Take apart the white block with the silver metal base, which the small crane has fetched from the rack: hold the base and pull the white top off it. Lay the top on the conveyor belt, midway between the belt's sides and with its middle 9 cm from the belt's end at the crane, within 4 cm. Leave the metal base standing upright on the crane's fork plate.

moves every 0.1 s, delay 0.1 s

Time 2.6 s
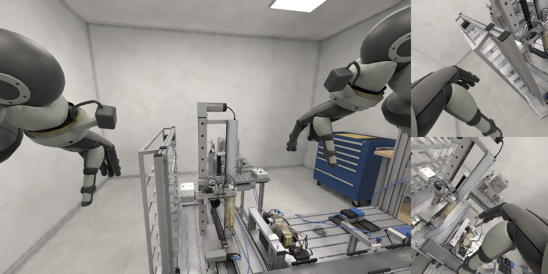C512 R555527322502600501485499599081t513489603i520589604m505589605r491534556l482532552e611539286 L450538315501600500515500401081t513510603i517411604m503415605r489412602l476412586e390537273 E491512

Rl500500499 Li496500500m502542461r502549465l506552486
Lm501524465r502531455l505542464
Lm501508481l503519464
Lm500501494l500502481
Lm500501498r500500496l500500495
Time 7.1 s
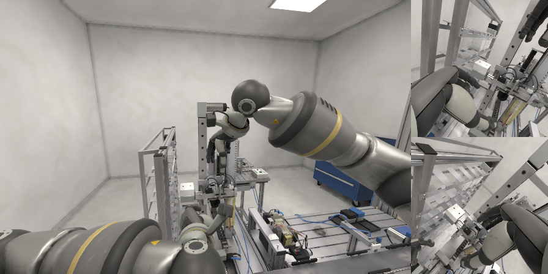C512 R507543345492600500467497594066t513500605i520579606m505578605r492534556l482533550e585536306 L500573335551545573581504441040t513497605i513425605m505463563r492466556l482468550e421565293 E491512

R488511507500498501500 L498505510506489494500e513527497
R488511507 L497504511505489495500e513525497
R489511507500499501500 L495505511505488496500e514524496
R489510508500499501500 L494505510506487496500e515524495
R489510508500499501500 L493505510506487497500e517531491
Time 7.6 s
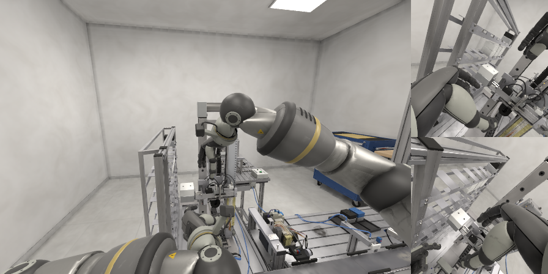C512 R500549350491600500465497593066t513500605i520579606m505578605r492534556l482533550e581539308 L497575341538532587592501460040t513497605i513425605m505463563r492466556l482468550e429579291 E491512

R490510507500499501500 L493504510505487499500e520539486
R490510506 L492505510504487499500e521536485
R491509506500499500500 L492504509504488499500e519526488
R491509506500498501500 L492503509504488500500e517518490
R491508506 L492503508504489500500e516514492
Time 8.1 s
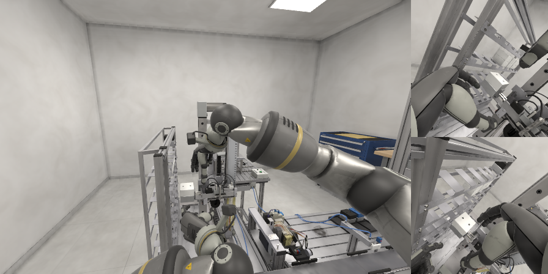C512 R495554353490599500463496593066t513500605i520579606m505578605r492534556l482533550e577541310 L492577346517524596599500483040t513497605i513425605m505463563r492466556l482468550e440595285 E491512

R492507505 L493502506504490500500e514512494
R493507504501499500500 L494501506503491500500e512509495
R494506503 L495501506503493499500
R496504502500499501500 L496501504503494499500e508505496
R496504502 L496502502502495500500
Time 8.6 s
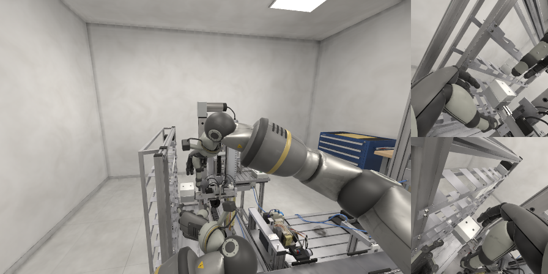C512 R491558356489599500461495592066t513500605i520579606m505578605r492534556l482533550e574543311 L488578350500518598600500500040t513497605i513425605m505463563r492466556l482468550e446599282 E491512

R497503502 L498502502501497500500e507507495
hold
L500501500500499500500
hold
R500500500 L500500500
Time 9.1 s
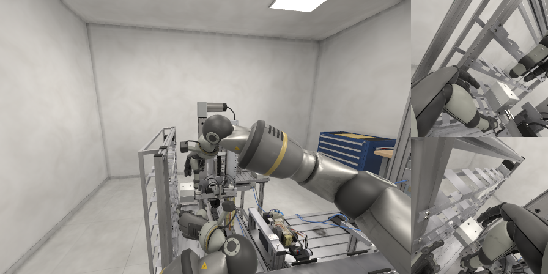C512 R490559356488599500461495592066t513500605i520579606m505578605r492534556l482533550e574543311 L487578350496516599600500504040t513497605i513425605m505463563r492466556l482468550e448601281 E491512

hold
hold
L499500501e503504496
L499501503
L499501504e505506495
L498501505
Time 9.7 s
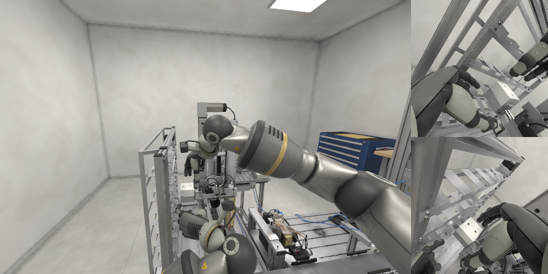C512 R490559356488599500461495592066t513500605i520579606m505578605r492534556l482533550e574543311 L486579352496516599600500504040t513497605i513425605m505463563r492466556l482468550e449603279 E491512

L497502505e504505496
L495501505
L495502506500499500500e503505495
L494502507
L495502507
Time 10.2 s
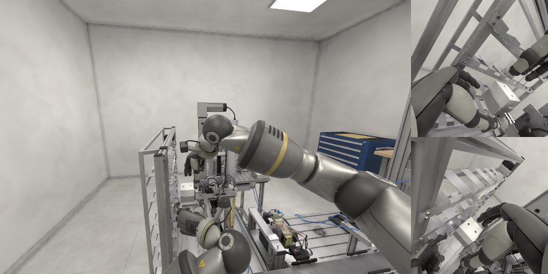C512 R490559356488599500461495592066t513500605i520579606m505578605r492534556l482533550e574543311 L484580355495517598600500505040t513497605i513425605m505463563r492466556l482468550e451605277 E491512

L495502508
L496502508
L497502508500499500500
L498501508
L499500507
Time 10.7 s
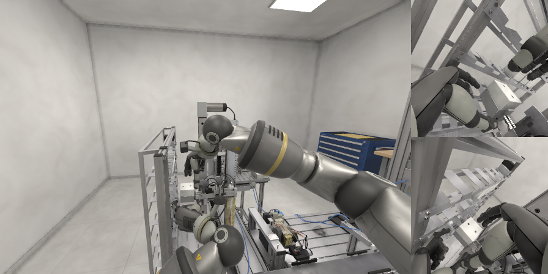C512 R490559356488599500461495592066t513500605i520579606m505578605r492534556l482533550e574543311 L482580359494517598600500506040t513497605i513425605m505463563r492466556l482468550e450604278 E491512

L499500507
L499501507e497495505
L499500507
L499500506
L500500504
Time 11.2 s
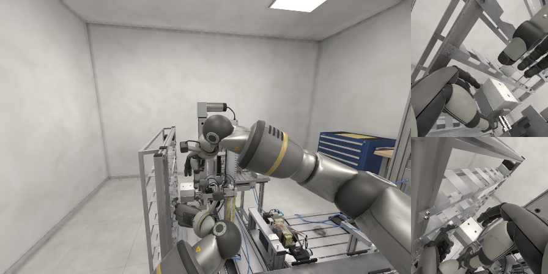C512 R490559356488599500461495592066t513500605i520579606m505578605r492534556l482533550e574543311 L481581363494517598600500506040t513497605i513425605m505463563r492466556l482468550e450602280 E491512

L500500502
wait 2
Lt500501500i500502500
R500500501 L500500500t500498500i500505500
R499500502 Lt500496500i500506500
R498501503500500499500 L500500501i500506500
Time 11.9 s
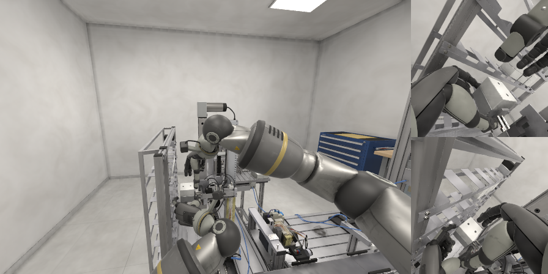C512 R490559357488599500461495592066t513500605i520579606m505578605r492534556l482533550e573543311 L481581363494517598600500506038t513496605i513428605m505463563r492466556l482468550e450602280 E491512

R498501504 Lt500497500i500506500
R497502504500499499500 Lt500497500i500505500
R496502505500499499500 Lt500497500i500501500
R495503506500499499500 Lt500497500i500499500
R495503507501499498500 Lt500493500i500508500r500500499
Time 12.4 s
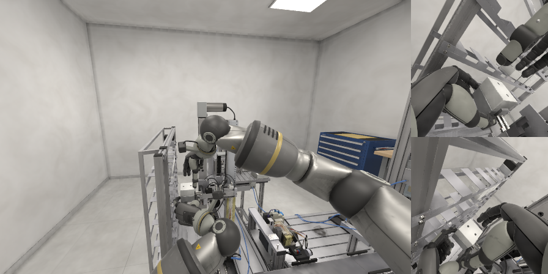C512 R488560359490600500460496591066t513500605i520579606m505578605r492534556l482533550e570543312 L481581364494517598600500506031t513492605i513433605m505463563r492466556l482468550e450602280 E491512

R495505507 Lt501477496i502525495m500500498r500500498l500500498
R495505507500500499500 Lt503462489i505538486m500500497r500500497
R496506507500499499500 Lt504458486i506539483l501500498
R497506507501499499500 Lt504457484i507542481m500500497r500500498l501499498
R497506506501499498500 Lr500500498
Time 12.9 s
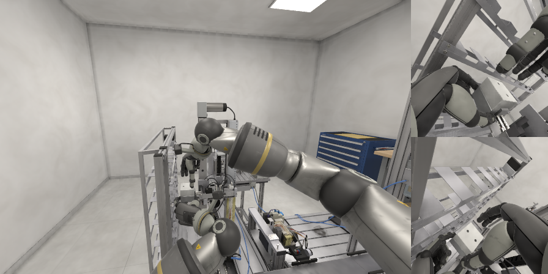C512 R486563363493600500458497591066t513500605i520579606m505578605r492534556l482533550e567544313 L481581364494517598600500506027t513489605i513435605m505463560r492466553l483467548e450602280 E491512

R497506506 L500500500m500500497r500500498l500500498
R497507506500500499500 Li507543480r500500498l500500498
R498509506
R498509505 Lm500500498r500500498l500500498
R498509503500499499500
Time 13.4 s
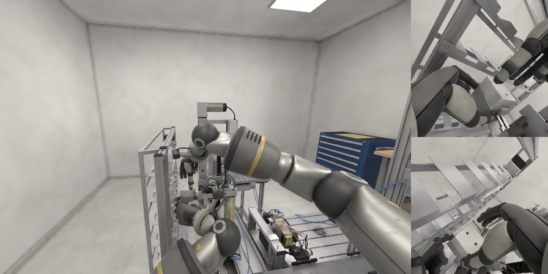C512 R485567366495600501458497591066t513500605i520579606m505578605r492534556l482533550e565545314 L481581364494517598600500506026t513487605i512434605m505463556r492466550l482467545e450602280 E491512

R499509502
R499509501 Lm500499498r500499499l500499499
R500508501
R501507501
R501506501 Lt504460485r499499499l500499499
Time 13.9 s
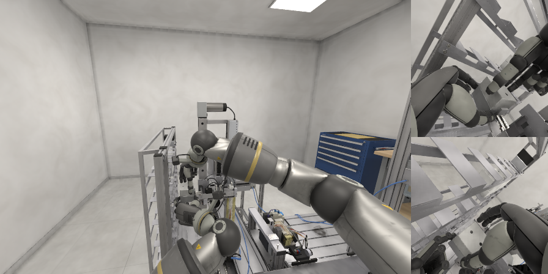C512 R484571367496600501457498590066t513500605i520579606m505578605r492534556l482533550e565547314 L481581364494517598600500506027t513487605i512434605m505462553r492465548l482466544e450602280 E491512

R500505500
hold
R500502499
hold
hold
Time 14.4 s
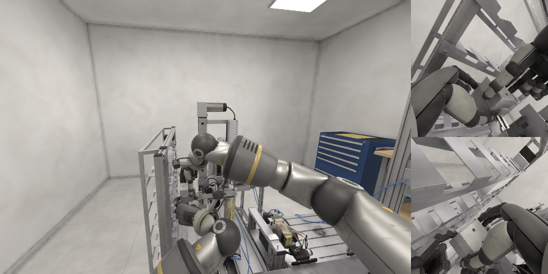C512 R484573367496600501457497590066t513500605i520579606m505578605r492534556l482533550e565548314 L481581364494517598600500506027t513488605i512434605m505462553r491465547l482465543e450602280 E491512

hold
Rt500503500i500498500m500497500
Rt500504500i500497500m500495500
Rt500504500i500497500m500495500
Rt500504500i500497500m500495500
Rt500504500i500497500m500495500
Rt500504500i500497500m500495500
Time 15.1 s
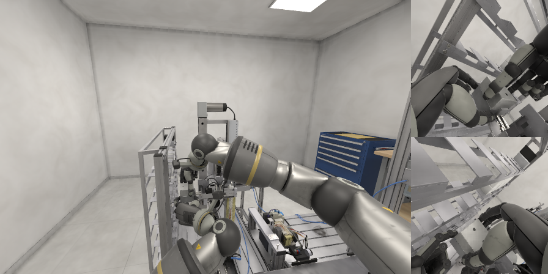C512 R484573367496600501457497590055t513505605i520575606m505572605r492534556l482533550e565548314 L481581364494517598600500506027t513488605i512434605m505462553r491465547l482465543e450602280 E491512

Rt500504500i500497500m500495500
Rt500504500i500497500m500495500
Rt500504500i500501500m500499500
Rt500507500i500498500m500496499
Rt501523496i499489499m500488497r500500498l501500498
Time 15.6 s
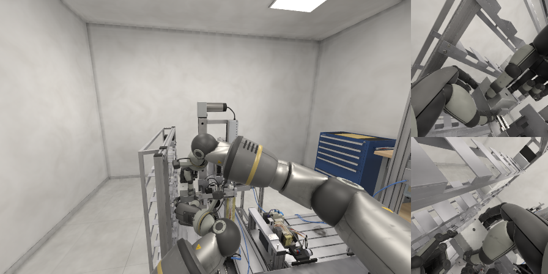C512 R484573367496600501457497590047t513510605i520573606m505568605r492534556l482533550e565548314 L481581364494517598600500506027t513488605i512434605m505462553r491465547l482465543e450602280 E491512

Rt503537489i499480498m499481494
Rt503541486i499478497m499479493r500500497l501500498
Rt503542484i499477496m499476492l501500498
Ri499476496r500500498
Rr500500498l500500498
Rr500500498l500500498
hold
R500499501r500500498l500500498
hold
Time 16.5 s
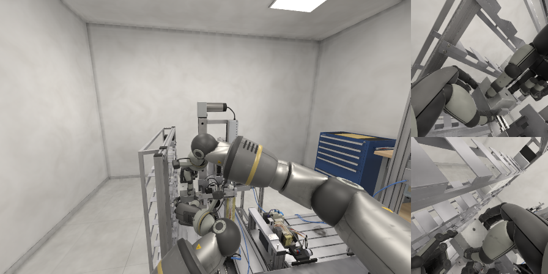C512 R484573367496600501457498590044t514512605i520571606m504566605r492534550l482533545e565548314 L481581364494517598600500506027t513488605i512434605m505462553r491465547l482465543e450602280 E491512

R500498500
R500496500t502542483i499477496m500478492r500501498l500501499
R500494500
R500494500
R500494500
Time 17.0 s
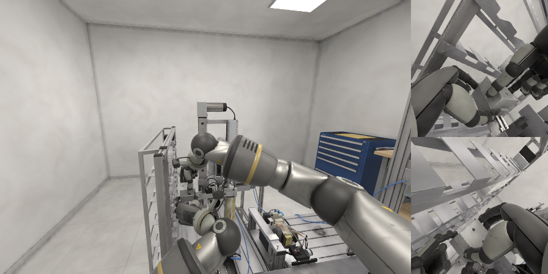C512 R484572367496600501457498590044t514512605i520570606m505566605r492534548l482534544e565547314 L481580364494516598600500506027t514488605i512434605m505462553r491465547l482465543e451602280 E491512

R500493500 Lt501459484m500500499r500499499
R500492501
R500492501
R500496500t502535489i498482497m500481494r500501499l500501499
R500496500t503533490i498484497m500482494
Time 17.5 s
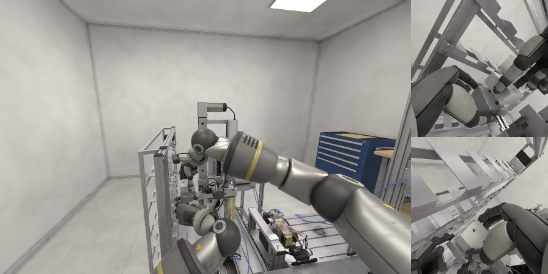C512 R484569367496600501457497590043t511512605i520570606m505566605r492534548l482534543e564546314 L481581364494517598600500506027t512487605i512433605m505462552r491464547l482465543e450602280 E491512

R500496500t504537488i498482497m500480494
R499496500t506541485i498480497m499478493r499501500
R499497500t506543483i498479496m499477492
R500497500
R501497500
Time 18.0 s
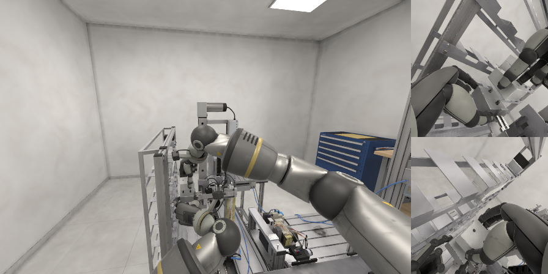C512 R484567367496600501457497590043t511512604i519569605m505566605r491536547l482535543e564545314 L481581364494517598600500506027t512487604i512433605m505462552r491464547l482465543e450602280 E491512

hold
R500499500
R500499500
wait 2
Lt501478495i503525494
Rt507542484 Lt499500500i500501500
Lt500501500i500499500
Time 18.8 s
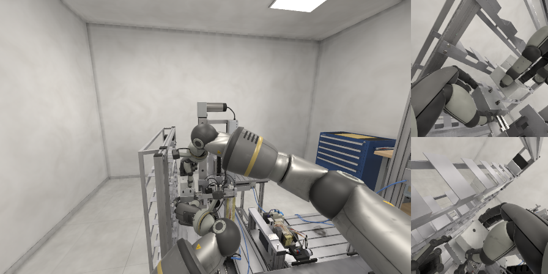C512 R484566367496600501457497590043t511512604i519569605m505566605r491536547l482535543e564544314 L481581364494517598600500506028t512488604i512434605m505462552r491464547l482465543e450602280 E491512

Li500499500
Li500499500
Lt500500499
Lt500504500i500496500m500500501
Lt500509500i500491500m500501504r500500501l500501501
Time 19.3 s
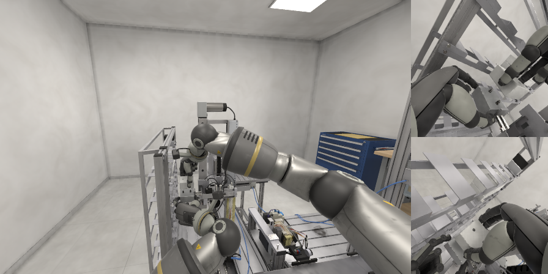C512 R484566367496600501457497590043t514512605i519570605m505566605r491536547l482535543e564544314 L481581364494517598600500506032t512491604i512430605m505462553r491464547l482465543e450602280 E491512

Li500491500m500502506r500502505l500502505
Lt501504500i501495500m500501506r500501504l500501504
Li501500500m500500505r500501506
Lt500499500i500502500m500499504l501501502
Rt503543483 Li500502500r500501503l501501502
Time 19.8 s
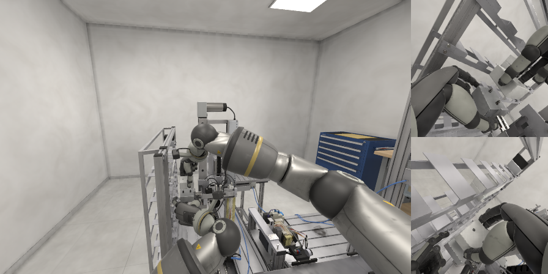C512 R484566367496600501457497590043t514512605i519570605m505566605r491536547l482535543e564544314 L481581364494517598600500506042t513498604i513423605m505464561r491466554l482467547e450602280 E491512

Ll501501502
Li500501500r500500501
Ll500500501
hold
E495508
E480531
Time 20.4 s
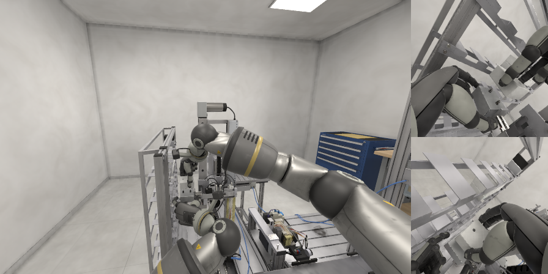C512 R484566367496600501457497590043t513512605i519569605m505566605r491536547l482535543e564544314 L481581364494517598600500506041t512497604i512424605m505463562r491466555l482468549e450602280 E491512

E461560
E449578
E451574
E467550
hold
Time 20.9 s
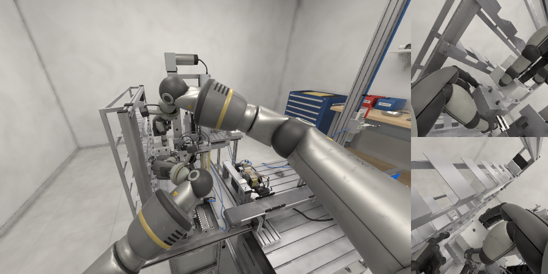C530 R455559361496600500439497579043t513512605i519569605m505566605r491536547l482535543e544537325 L453573357474517595596500527041t512497604i512424605m505463562r491466555l482468549e440595269 E479530

hold
hold
hold
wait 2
L501500498
R500499499 L502500496
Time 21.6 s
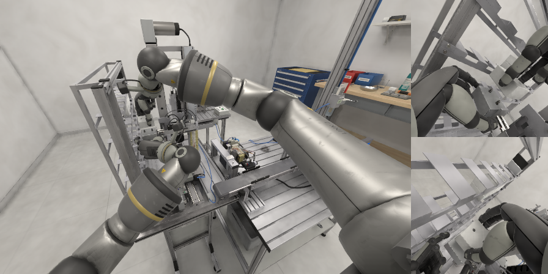C533 R450557360496600500436497577043t513512605i519569605m505566605r491536547l482535543e541536327 L448572355470517594595500530041t512497604i512424605m505463562r491466555l482468549e439593267 E477533

R501498497 L503500493
R501497496 L504500491
R501497495 L506500487
R501496495 L508500485
R502495493 L509501483500501500500e504510491
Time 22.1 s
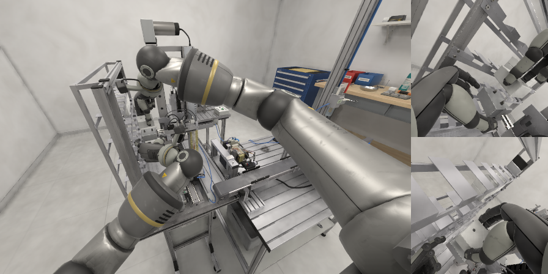C533 R451556358496600500436498577043t513512605i519569605m505566605r491536547l482535543e541535327 L451572350470517594595500530041t512497604i512424605m505463562r491466555l482468550e439596265 E477533

R503495492 L511503482500503501500e506514487
R504495492 L512504483500503501500
R505494491 L512504485500503501500e507513487
R507494491 L511505485499504502500e508515484
R508494489 L510506485499505502500
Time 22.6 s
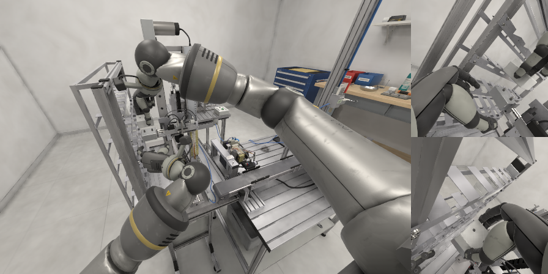C533 R453554353496600500436497577043t513512605i519569605m505566605r491536547l482535543e544534327 L457573341475517595597502525041t512497604i512424605m505463562r491466555l482468549e443603257 E477533

R510494489 L509506485500505501500
R512494490 L509506485499505501500
R515493490500501500500 L509506485499505502500
R518493490 L509507485499506502500
R519494491 L508508486498506501500
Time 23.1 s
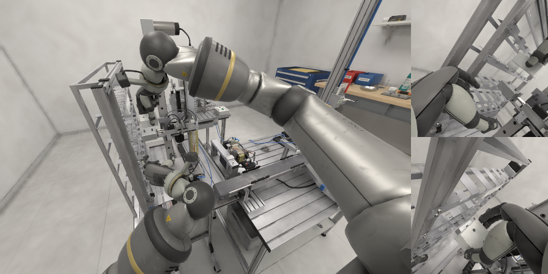C533 R460550348496600500437497578043t513512605i519569605m505566605r491536547l482535543e551532327 L463577333484518597599505515041t512497604i512424605m505463562r491466555l482468550e441608250 E477533

R520496492 L507508486498505501500
R522498492499501500500 L507507486499505501500e494504490
R525499492 L507506486499505501500
R526501494 L506507486498505500500
R527504496500501499500 L505507486498504501500
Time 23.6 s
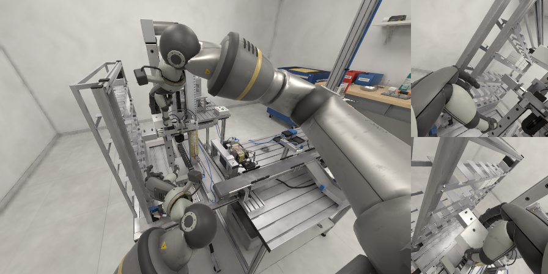C533 R472549343495600500438497578043t513512605i519569605m505566605r491536547l482535543e563533325 L467581325494520598600507505041t512497604i512424605m505463562r491466555l482468550e438611244 E477533

R528507498 L504507488499503501500
R528509500499501500500 L504507491499503500500
R529512500 L503505494e495500496
R529513500 L502502497500501501500
R529515501500501499500 L501500499500501500500
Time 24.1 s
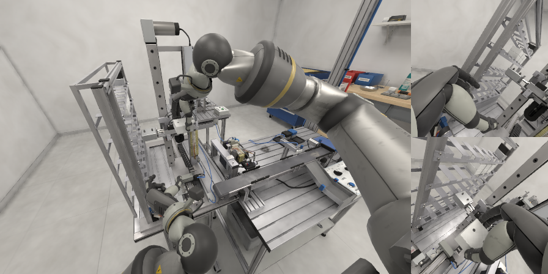C533 R487554342496600499439498579043t513512605i519569605m505566605r491536547l482535543e579537320 L469584320499522597600508499041t512497604i512424605m505463562r491466555l482468550e436612240 E477533

R529516503
R529518505 L500500500500500500500
R529519506499501500500
R527520506
R525522506
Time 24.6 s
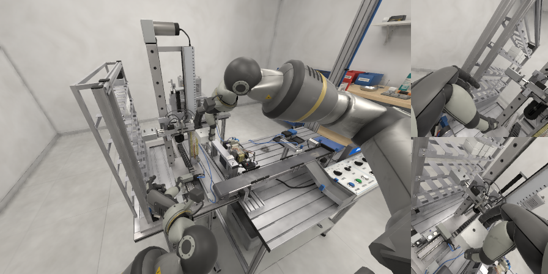C533 R503564345496600499440499580043t513512605i519569605m505566605r491536547l482535543e594541311 L469584320500523597600508499041t512497604i512424605m505463562r491466555l482468550e436612240 E477533

R524523506
R523523505500501500500
R522524505
R520525505
R519526505500501500500
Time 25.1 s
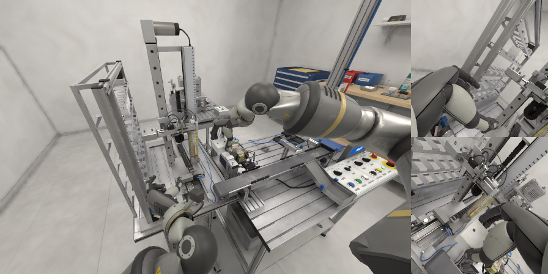C533 R516577348496600499441499581043t513512605i519569605m505566605r491536547l482535543e604544302 L469584320500523597600508499041t512497604i512424605m505463562r491466555l482468550e436612240 E477533

R517527505
R515527504
R514527503
R513527502
R511526502500501500500
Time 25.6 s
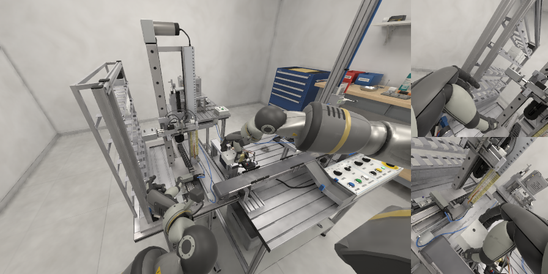C533 R525592350496600499442499581043t513512604i519569605m505566605r491536547l482535543e610545296 L469584320500523597600508499041t512497604i512424605m505463562r491466555l482468550e436612240 E477533

R509525502
R508524502
R508523502
R507522502
R505520502
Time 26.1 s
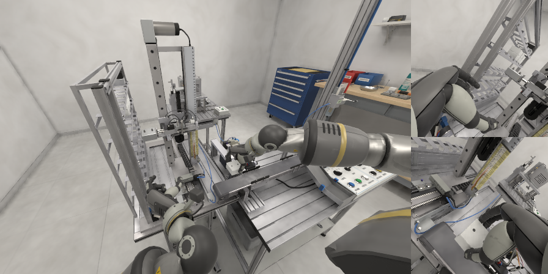C533 R530605351496600499442499582043t513512604i519569605m505566605r491536547l482535543e611548294 L469584320500523597600508499041t512497604i512424605m505463562r491466555l482468550e436612240 E477533

R504518502
R504514501
R503509501500501500500
R502506500
R501504500
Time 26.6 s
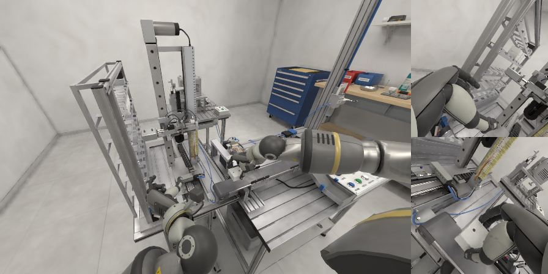C533 R532613352496600499443499582043t513512604i519569605m505566605r491536547l482535543e611549294 L469584320500523597600508499041t512497604i512424605m505463562r491466555l482468550e436612240 E477533

hold
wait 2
R500500500
R500501500
R500503500500499500500
R499504499
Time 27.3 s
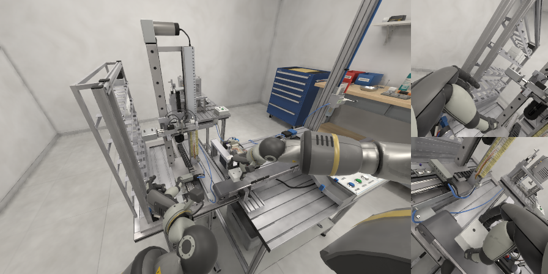C533 R532614352496600499443499582043t513512604i519569605m505566605r491536547l482535543e611549294 L469584320500523597600508499041t512497604i512424605m505463562r491466555l482468550e436612240 E477533

R499506498500498500500
R500507497501498501500
R501508498501498501500
R500508499
R499507500500499501500
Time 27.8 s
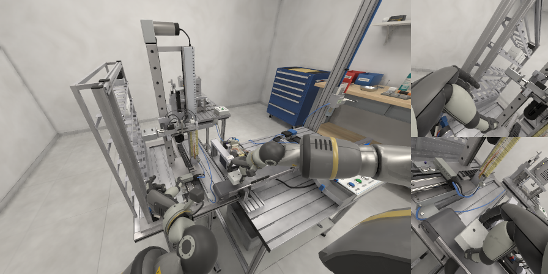C533 R532618351495600499440498580043t513512604i519569605m505566605r491536547l482535543e610551294 L469584320500523597600508499041t512497604i512424605m505463562r491466555l482468550e436612240 E477533

R499507500500499501500
R500507500
R500506500
R500505500
R500505501
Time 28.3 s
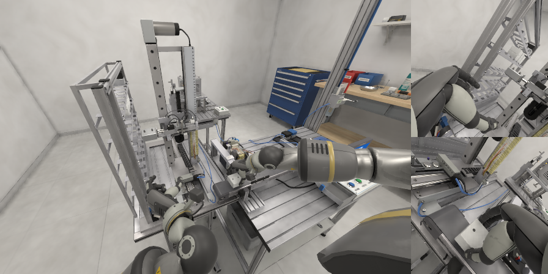C533 R532622351495600499439497579043t513512604i519569605m505566605r491536547l482535543e610552294 L469584320500523597600508499041t512497604i512424605m505463562r491466555l482468550e436612240 E477533

R500504501
R500503501t503542483i500479496m499477491
hold
hold
hold
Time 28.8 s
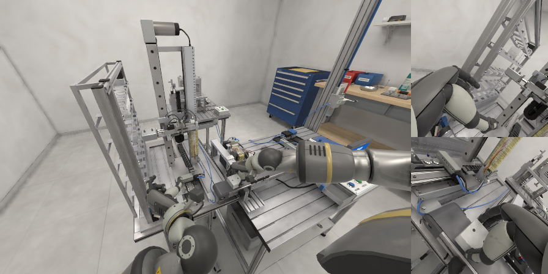C533 R532623351495600499439497579043t511512604i520569605m504566605r491536547l482535543e610552294 L469584320500523597600508499041t512497604i512424605m505463562r491466555l482468550e436612240 E477533

R500501500t502523495i499489499m500488497
Rt501500500i499500500m500499500
Rt501500500i500501500m500501500
Rt501500500
Rt500501500i500501500m500501500
Rt501500500i500501500
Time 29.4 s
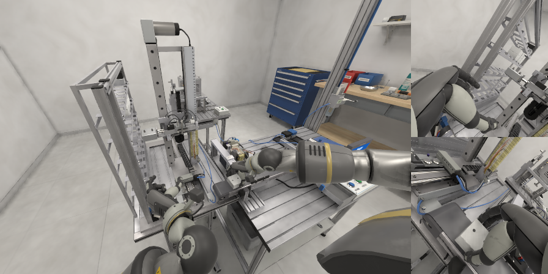C533 R532623351495600499439497579049t512509604i520572605m504568606r491536547l482535543e610552294 L469584320500523597600508499041t512497604i512424605m505463562r491466555l482468550e436612240 E477533

Rt500496500i500505500m500504500
Rt501492500i500508500m500508500r500499504l501498502
Rt501491500i500510500m500510500r500499503l500499504
Ri500508500m501508500r500499506l500499503
Ri500503500m501504500l500500505
Rm501501500r500499504
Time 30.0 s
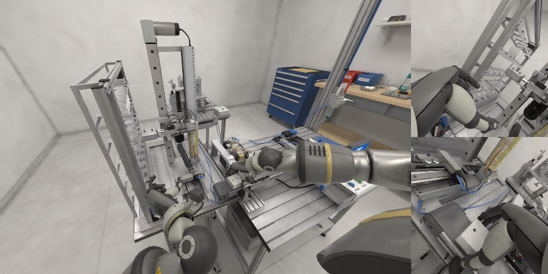C533 R532624351495600499439497579069t513500604i520584606m505579606r491534553l482533547e610553294 L469584320500523597600508499041t512497604i512424605m505463562r491466555l482468550e436612240 E477533

Ri500498500r500500502
Rt500501500i500498500
Ri500497499r500500501
hold
Ri500498500
R500499500
R500497500e500496502
R500495500
